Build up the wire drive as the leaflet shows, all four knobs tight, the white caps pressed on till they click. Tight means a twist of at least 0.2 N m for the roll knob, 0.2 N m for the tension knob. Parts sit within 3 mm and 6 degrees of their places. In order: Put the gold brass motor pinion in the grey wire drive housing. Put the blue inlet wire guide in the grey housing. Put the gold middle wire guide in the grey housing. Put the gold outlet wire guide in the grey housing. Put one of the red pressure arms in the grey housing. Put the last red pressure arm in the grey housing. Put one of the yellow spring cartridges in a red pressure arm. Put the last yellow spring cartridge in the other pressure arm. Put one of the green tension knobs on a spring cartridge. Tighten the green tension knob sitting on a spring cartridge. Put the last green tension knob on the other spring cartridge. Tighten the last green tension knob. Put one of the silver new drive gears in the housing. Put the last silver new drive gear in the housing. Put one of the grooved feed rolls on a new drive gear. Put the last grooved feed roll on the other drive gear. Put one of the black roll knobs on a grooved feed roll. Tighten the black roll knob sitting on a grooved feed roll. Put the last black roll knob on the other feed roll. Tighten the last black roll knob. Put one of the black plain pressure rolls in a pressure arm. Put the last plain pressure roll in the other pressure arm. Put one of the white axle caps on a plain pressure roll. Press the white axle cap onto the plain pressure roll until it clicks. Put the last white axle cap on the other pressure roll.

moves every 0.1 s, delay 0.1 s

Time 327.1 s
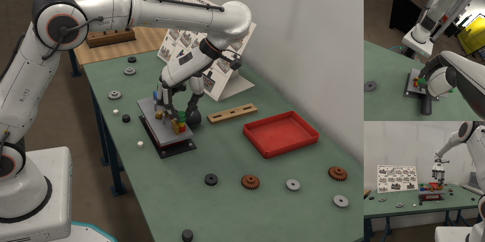C539 R500653448500600501401500489014t521546676i535580678m509582678r486561579l469560572e439571420

R498499499500506500500
R499499499501513500500
R499499499501517500500
R498499499500518499500
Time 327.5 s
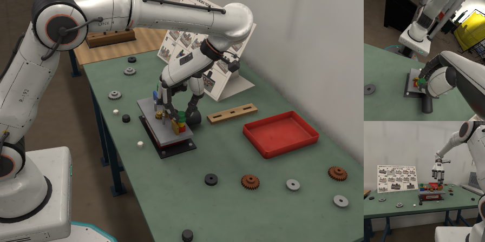C539 R500653448500600501400500499014t521546676i534581678m509583678r486561579l469560572e439571419

R498499499500517499500
R499499499501515500500
R499499499501509500500
hold
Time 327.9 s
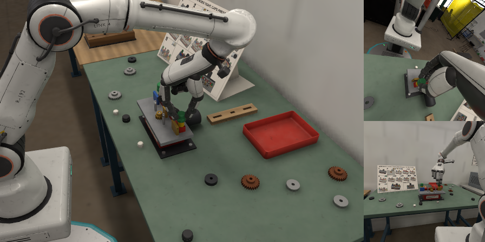C539 R500653448500600501403500525014t521546676i534580678m509583678r486561579l469560572e438569416

hold
Rt505522493i497487495m499492497
Rt502508498i499495498m500497499
Rt500499500i500501500m500501500
Rt500499500i500501500
Rt500499500i500502500m500502500
R499499499t500499500i500502500m500502500
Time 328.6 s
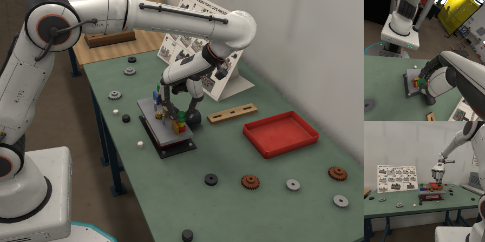C539 R500653448500600501404500527019t520543677i534582678m509584678r486561579l469560572e437569415

Rt500495500i500507500m500507500r500499502l500499502
Rt501490500i499514500m500512500r500500505
Rt501492500i500511500m500509500r500498505l501497507
Rt501498500i500506500r500495506l501498504
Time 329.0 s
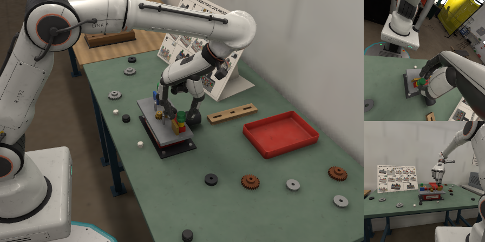C539 R500653448500600501404500527036t521536677i534593678m509594678r486561583l469559574e437569415

Rr500497506l501498507
Rt500502500r500498505l501499506
hold
Rt500501500r500500503
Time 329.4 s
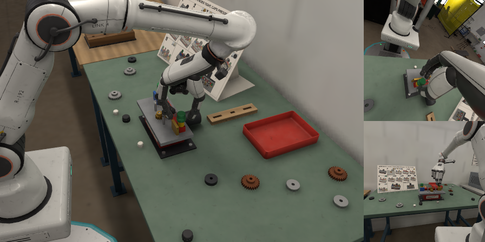C539 R500653448500600501404500527039t521536677i534596678m509596678r486556590l470556583e437569415

R499499499500499500500l500500501
R499499499500492500500r500501502l500500501
R499500500500483500500r500501502
R499500500500473500500
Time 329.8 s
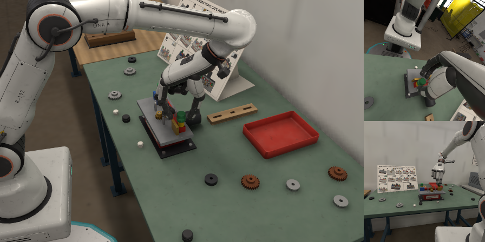C539 R500653448500600501402500518038t521537677i534596678m509596678r486557593l470556584e437569416

R499500499500466500500
R499500500500461500500
R500499500499457500500
R500499500498455500500
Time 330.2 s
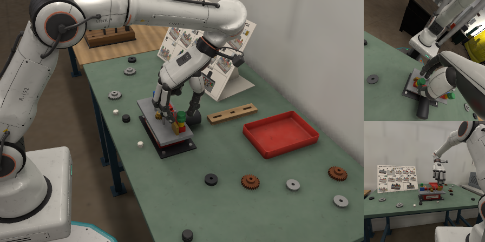C539 R500653448500600503406501466038t521537677i534596678m509596678r486557594l470556585e437570421

R499499500498454500500
R499499499499455500500
R499499499499455499500
R499499499499455499500
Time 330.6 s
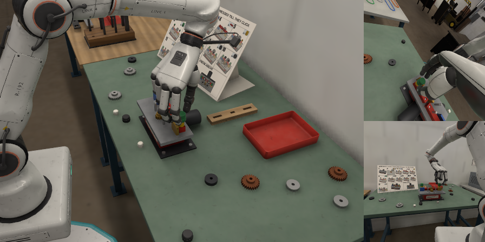C539 R500653448498600502449501414038t521537677i534596678m509596678r486557594l470556585e430567425

R499499500499455499500
R499499499500458499500
R498498499500463499500
R499498499500471499500
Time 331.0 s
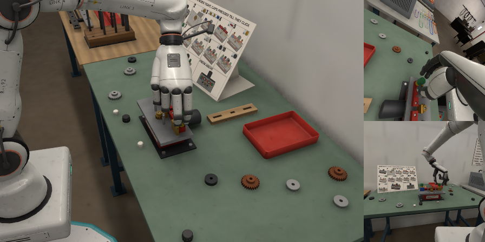C539 R501653448498600501512501401038t521537677i534596678m509596678r486557594l470556585e415560420

R499498500500478499500
R499499500500488499500
hold
hold
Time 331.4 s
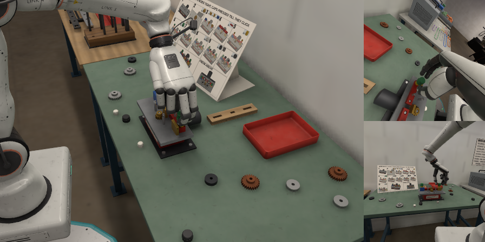C539 R501653448499600500538500408038t521537677i534596678m509596678r486557594l470556585e407557415

R500499499500500500500
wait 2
Rt500503500i500497500m500496500
Rt500505500i500494500m500494500
Rt500505500m500494500
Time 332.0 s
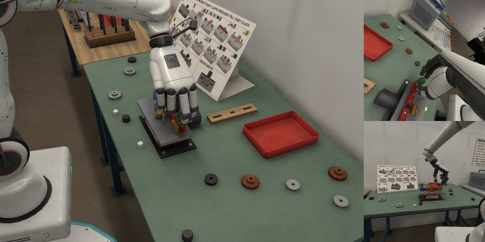C539 R501653448499600500538500408034t521538677i534594678m509594678r486557594l470556585e407557414

Rt500505500i500494500m500494500
Rt500504500i500494500m500494500
Rt500504500i500494500m500494500
Rt500504500i500494500m500494500
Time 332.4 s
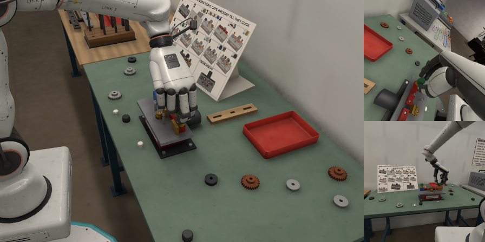C539 R501653448499600500538500408021t521544677i534587678m509586678r486557594l470556585e407557414

Rt499500500i500499500m500494500
Rt500506498i499496498m500497498r500500499
Rt502518494i498491496m499493495r500500496l500500497
Rt503528490i497485495m499488493l501501496
Rt503525492i497487496r500500496
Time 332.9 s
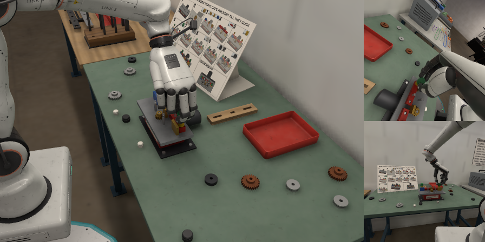C539 R501653448499600500538500408016t521546676i534585678m509583678r486557592l470556584e407557415

R499499499500501500500i497486496r500500496l501501496
R499499499500506500500r500500496
R500499499500511500500t503525492i498486495r500501496l500501497
R500499499500515500500t503527490i497485494m499487494r500501496l500501497
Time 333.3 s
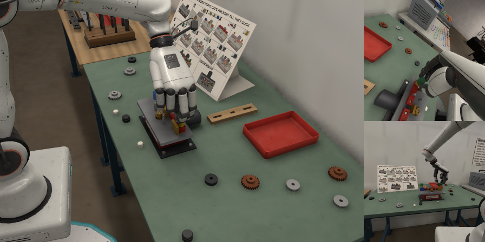C539 R501653448499600500535500406015t521547676i534584678m509582678r486557587l470557579e408557415

R500499499500518500500r499501496l500501497
R499499499500519500500t505528490r499501496l500501497
R499498499500519501500l500501497
R499498499501519501500
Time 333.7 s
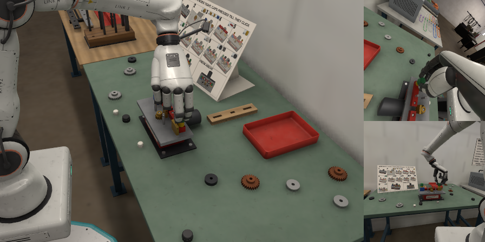C539 R501653448499600500510500400014t519547676i533584678m508582678r486558582l469558575e414559420

R499499498501519500500r500502498
R499499498500519500500
R499499499500519501500
R499499498500517501500
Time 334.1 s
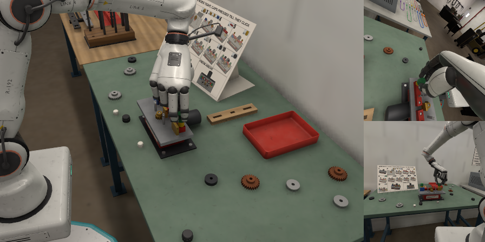C539 R501653448499600500481500402014t518547676i533584678m508583678r486560580l469559573e421563423

R498499498501514500500t508528490r499501499
R498499498501508500500
hold
hold
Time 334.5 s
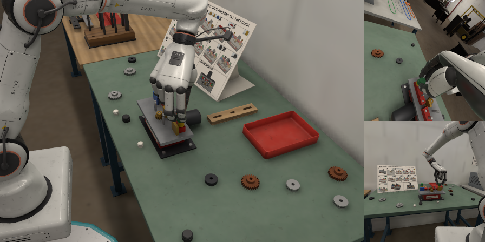C539 R501653448499600501462500407014t518547676i534583678m508583678r485561579l469559573e425565425

R498499498500509500500t510528490
R498499498500517500500
R498499498500522500500
R498499498500524500500
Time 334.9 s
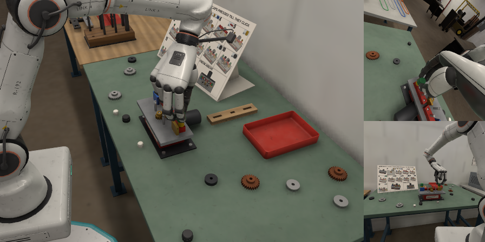C539 R501653448499600501451500413014t518547676i534583678m508582678r485561579l469559573e428566425

R498499498501523501500
R498499499501520501500t512529490
R498498499500513500500
Rt515529490
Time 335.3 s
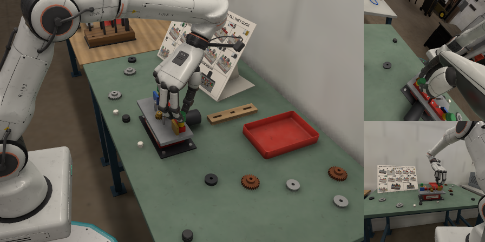C539 R500653448499600501426500433014t515547676i534582677m508582678r485561579l469559573e433569425

hold
hold
R498499499501505500500t516529489i497486495
R498499499501510500500
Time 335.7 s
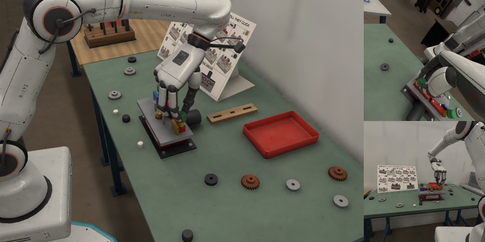C539 R500653448499600500423500436014t516547676i534583677m508582677r485561579l469559573e434569425

R498499498501514500500
R499499498500516500500t517529489
R499499498500516500500
R499499498501513500500
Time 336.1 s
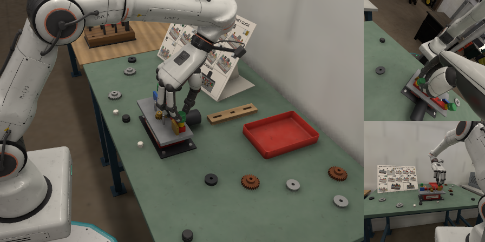C539 R500653448500600501413500451013t515548675i534582677m508581677r485561579l469559573e436570424

R498499498501507500500t519529490i496486495
hold
Rt520529489
hold
Rt515523493i497489496m500491496
Rt506508499i499496499m500497499
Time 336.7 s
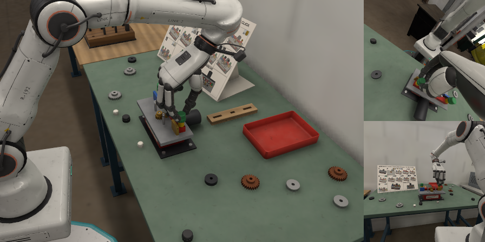C539 R500653448500600501408500461012t515548675i534582678m508581677r485561579l469559573e437571423

Rt500499500i500501500m500501500l500500501
R499499498t500499500m500502500l500500501
Rt501499500i500502500m500502500l501500500
Rt501499500i500502500m500503500l501500500
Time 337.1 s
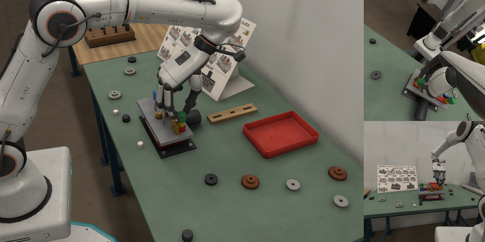C539 R500653448500600501408500462017t514545676i535584678m508582677r485561579l468559573e437571423

Rt503495500i500506500m500507500r500499502l501499501
Rt506489500i499512500m500513500l500499502
Rt506489500i499512500m500512500r501497508l501497507
Rt504495500r500498506l501499505
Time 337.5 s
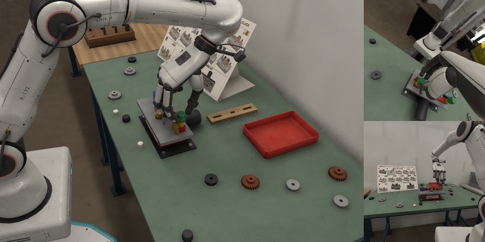C539 R500653448500600501408500462034t518537676i534593678m508593677r485560581l468558574e437571423

Rr500499504l501499503
Rt501501501m501501501r500498505l501500502
Rl500500502
Rr500499504l500500502
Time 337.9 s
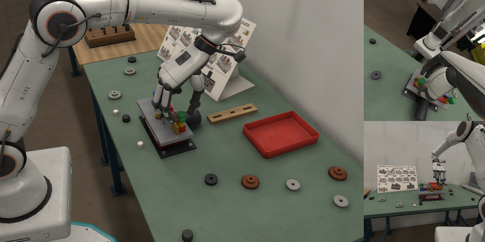C539 R500653448500600501408500462042t521534677i534598678m509598678r486556589l469556580e437571423

Rr500501502l500500502
Rr500501502l501500502
Rr500501502l501500502
Rl500500502
Rl500499502
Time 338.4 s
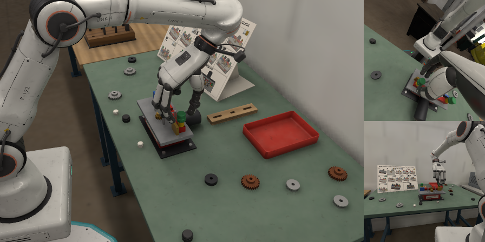C539 R500653448500600501408500462042t521535677i534598678m509598678r486557593l470556583e437571423

hold
R499498499500498500500
R499498499500494500500
R499498499500490500500
R499498499500487500500
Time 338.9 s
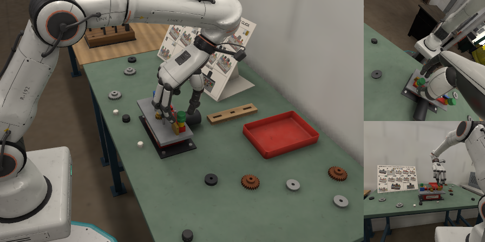C539 R500653448499600501409500458042t521535677i534598678m509598678r486557594l469555585e437571423

R499496499500485500500
R499496500500483500500
R499496499500481500500
R499495499499481500500
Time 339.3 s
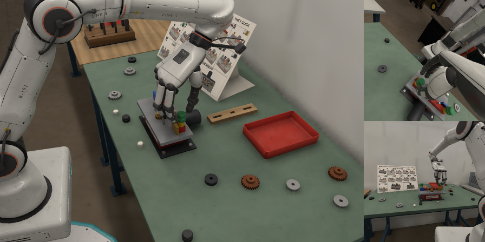C539 R500652448499600502421500439042t521535677i534598678m509598678r486557594l469555585e434569424

R499492499499481499500
R498492501500481500500
R498492500500481500500
R498491500500481499500
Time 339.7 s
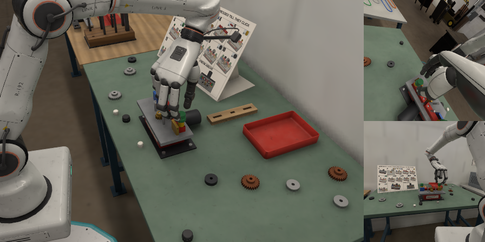C539 R500649448499600501443500418042t521535677i534598678m509598678r486557594l469555585e429567425

R498490500500481499500
R498491500500482500500
R497492501499482500500
R496493503499481499500
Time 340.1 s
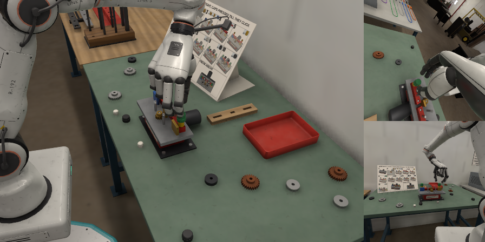C539 R500646448498600501468501405042t521535677i534598678m509598678r486557594l469555585e422563423

R491495508500481499500
R487495511500481500500
R485495513500482500500
R484496514500482500500
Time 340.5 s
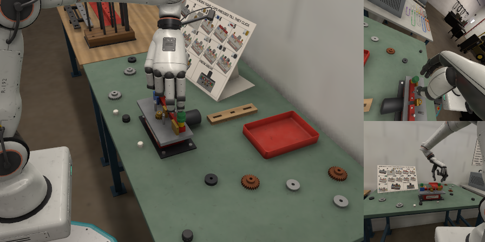C539 R497644452498600500498500400042t521535677i534598678m509598678r486557594l469555585e414560421

R484496515500481500500
R484496514501481500500
R484496514501481500500
R484497514501481500500t500503500i500498501m500497500
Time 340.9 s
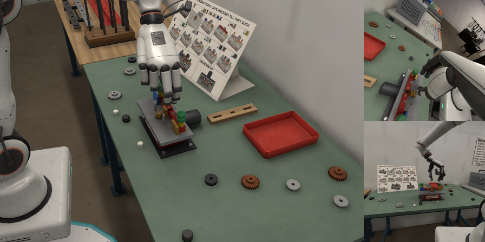C539 R490642459498600499526500403042t521535677i534598678m509598678r486557594l469555585e406557417

R484497514501482500500t500504499i500499500m500498499
R484496514500482500500t501510498i499496499m499495498r500500497l501500498
R485496514500481500500t500501500i500498500m500499500r500500501l501500500
R485498514501481500500m500500501r500500501
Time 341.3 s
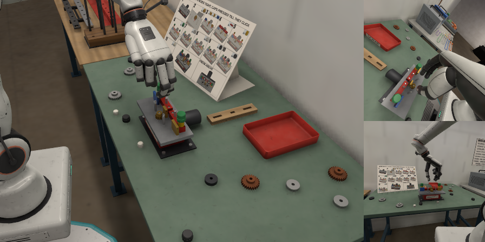C539 R484641466499600499553500415035t522540676i533596678m509595677r486557593l470555584e399555412

R484499514501482500500l500500501
R482500515501482500500
R480503519501481500500
R477505521501481500500
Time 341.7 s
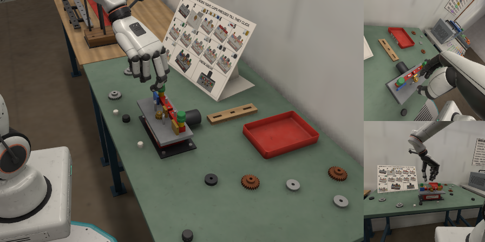C539 R477641473499600498575500434036t521538677i534595678m509595678r486557594l470555585e394554407

R476506522501481500500
R477506522501481500500
R477506523501482501500
R476506523501481501500
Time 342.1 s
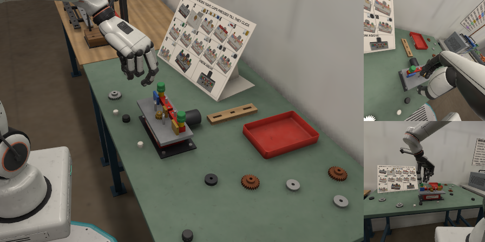C539 R467644483500600498591499458036t521538677i534595678m509595678r486557594l470555585e391554402

R477507523501481501500
R479508522501481501500
R479508522502481501500
R478508521502481501500
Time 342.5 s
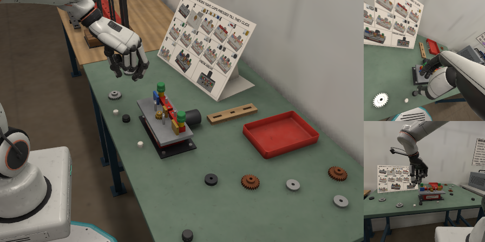C539 R457647494500600497599499486036t521538677i534595678m509595678r486557594l470555585e390554401

R478513522501481500500
R479519525501482500500
R481530525501482501500
R483539523502483501500
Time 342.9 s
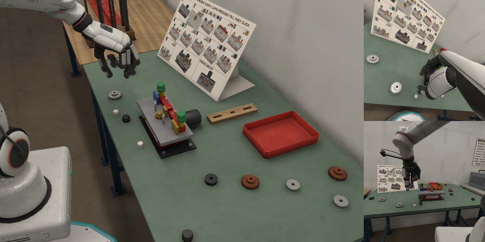C539 R448653505501600497599499515036t521538677i534595678m509595678r486557594l470555585e391554401

R485537520502485501500
R488531517502488501500
R492521511502492501500
R495514506501495500500
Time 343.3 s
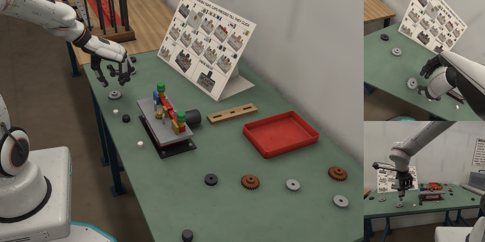C539 R441669515501600498593500537036t521538677i534595678m509595678r486557594l470555585e392555409

R498505502501497500500
hold
hold
R501500499
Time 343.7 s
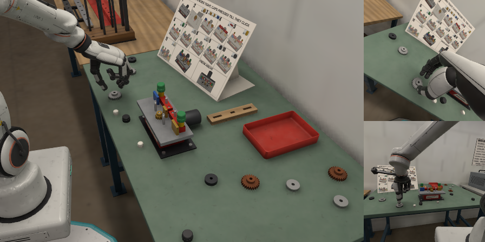C539 R439673517501600498590500543036t521538677i534595678m509595678r486557594l470555585e393555411

hold
hold
R501499499
R502500500
hold
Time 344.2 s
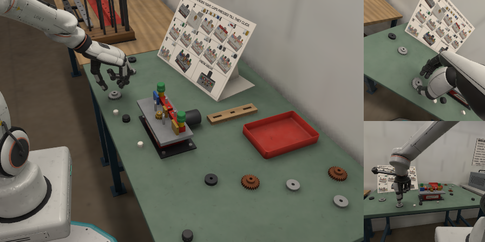C539 R440673517501600499591500542036t521538677i534595678m509595678r486557594l470555585e393555411

hold
hold
R500505499t500503499i500498499m500499499
R500511500t500507499i500496499m500497499r500500497l500500498
